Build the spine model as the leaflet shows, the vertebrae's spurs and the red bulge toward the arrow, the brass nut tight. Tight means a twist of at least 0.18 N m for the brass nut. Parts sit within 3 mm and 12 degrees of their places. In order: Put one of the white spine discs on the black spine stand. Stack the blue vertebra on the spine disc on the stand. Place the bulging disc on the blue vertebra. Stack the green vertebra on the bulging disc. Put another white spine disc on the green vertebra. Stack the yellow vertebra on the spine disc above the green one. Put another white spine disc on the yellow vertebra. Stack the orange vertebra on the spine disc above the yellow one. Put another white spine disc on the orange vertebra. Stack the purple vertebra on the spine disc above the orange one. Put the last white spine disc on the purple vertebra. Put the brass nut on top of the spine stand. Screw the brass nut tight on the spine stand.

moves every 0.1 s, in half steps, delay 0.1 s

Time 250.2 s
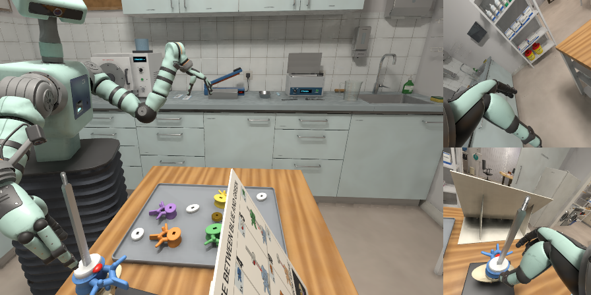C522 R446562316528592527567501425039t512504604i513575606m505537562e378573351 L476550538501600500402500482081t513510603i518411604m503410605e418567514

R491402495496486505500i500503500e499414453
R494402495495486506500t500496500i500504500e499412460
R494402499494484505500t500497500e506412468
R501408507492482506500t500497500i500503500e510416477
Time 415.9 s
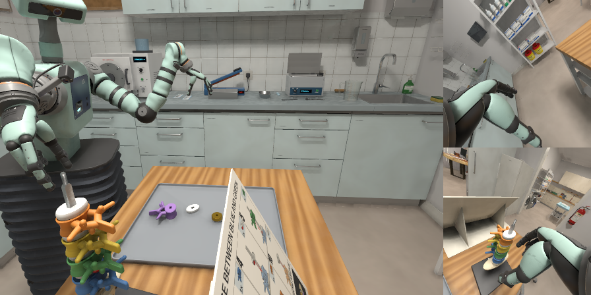C522 R437547337537593509528499404041t513503605i512576605m505537562e354549342 L476550538500600500402500482081t513510603i518411604m503410605e418567515

R501510537502464499500e508546514
R504512538502464499500t500497500i500503500
R505512536499464498500
R508512537499464498500t500497500i500502500
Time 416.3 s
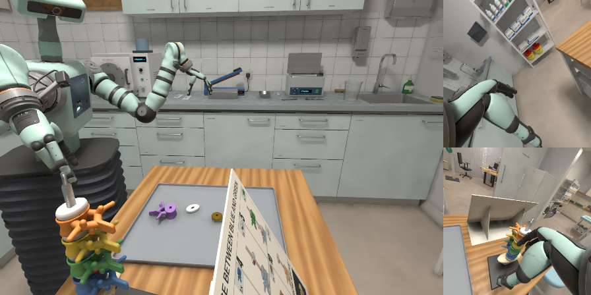C522 R438550346533592519553498416046t513500605i512579605m505537562e355559345 L476550538500600500402500482081t513510603i518411604m503410605e418567515

R508514537502464499500
R507514538502464499500t500498500i500502500e518540517
R505514536502464499500e521538517
R508514537500464500500t500498500i500503500e521536514
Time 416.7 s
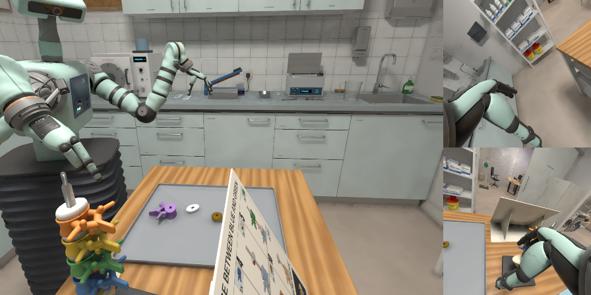C522 R440554354528592528575498433050t513497605i512581605m505537562e359567349 L476550538500600500402500482081t513510603i518411604m503410605e418567515

R510514535500466500500t500498500
R510516535502464499500t500497500i500502500
R508516534502464499500
R508516534502464499500t500498500i500502500
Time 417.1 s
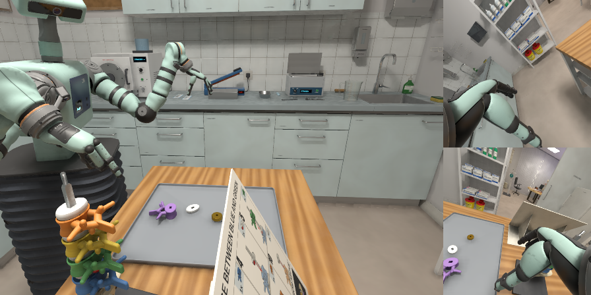C522 R443559362519592534590497456054t513494604i512585605m505537562e363573351 L476550538500600500402500482081t513510603i518411604m503410605e418567515

R508514534500464497500t500498500
R510516533499464498500t500498499i500502499e527522512
R510518533500464500500e530520512
R512516531502466499500e526514510
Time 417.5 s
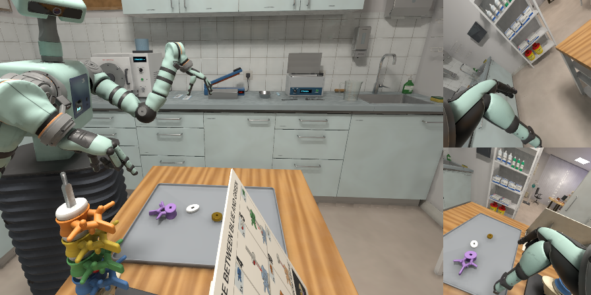C522 R445563369510592538598497483056t513492604i512584605m505537562e368577354 L476550538500600500402500482081t513510603i518411604m503410605e418567515

R512516531500466500500t500498500i500505499e526512508
R510518530500464500500t500498500e529510508
R510518530500464500500e526510508
R510518530502464499500e526508508
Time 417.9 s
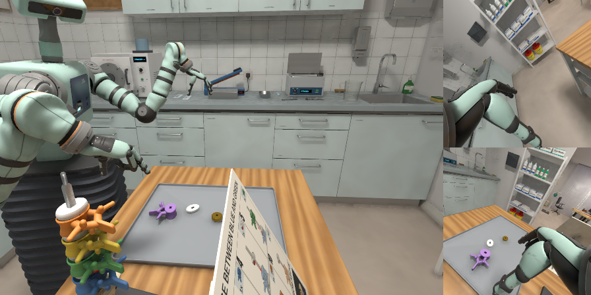C522 R448568376499592540599497510060t512490603i512588604m505537562e374579356 L476550538500600500402500482081t513510603i518411604m503410605e418567515

R510518530500464500500e528506506
R510520530500464500500e530504507
R511520527500466500500e530504507
R511520527500466500500e532504506
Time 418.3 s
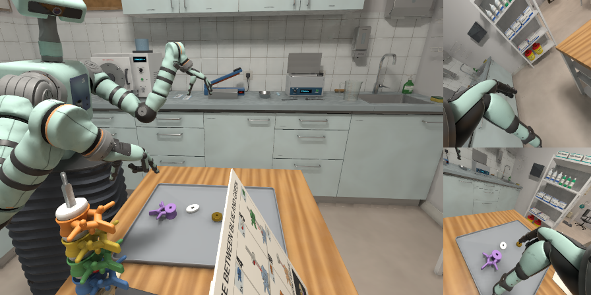C522 R450573382488592538593497537061t513490603i512589604m505537562e380581357 L476550538500600500402500482081t513510603i518411604m503410605e418567515

R511520524500464500500e532500506
R513522523500464500500e533500507
R513522523500466500500e533498507
R512522521500466500500e534498504
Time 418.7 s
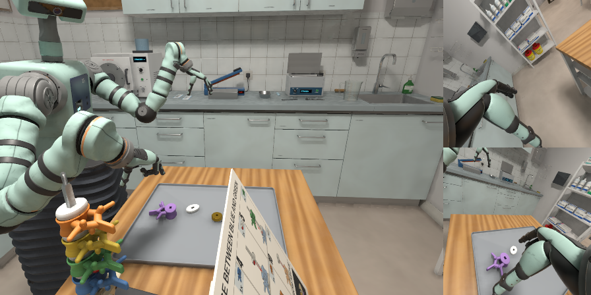C522 R453578387477591534579497561061t513490603i512589604m505537562e387580358 L476550538500600500402500482081t513510603i518411604m503410605e418567515

R510522520500464500500e535496506
R512524519498464501500e536496507
R513524520497466500500
R513524520499466498500
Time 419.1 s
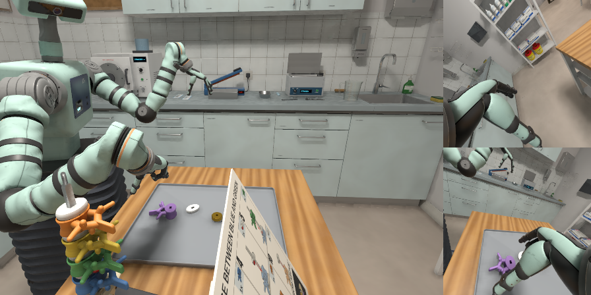C522 R456584391468591526560498580061t513490603i512589604m505537562e395579360 L476550538500600500402500482081t513510603i518411604m503410605e418567515

R512524519499464498500
R512524519497464500500
R512524519498466501500e537480502
R512524519500466500500e537476499
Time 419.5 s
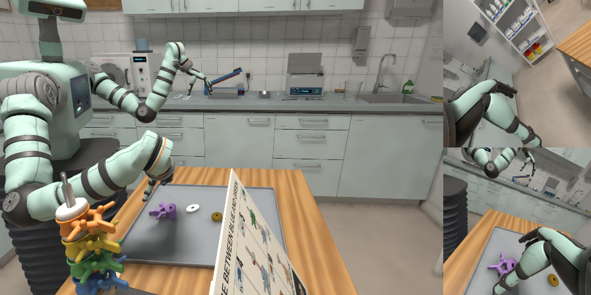C522 R459591395463591515535499594061t513490603i512589604m505537562e403576361 L476550538500600500402500482081t513510603i518411604m503410605e418567515

R513522517499464498500e540478502
R513522517499466498500e540478507
R511520517499470498500e536480507
R507514512499476498500e529482508
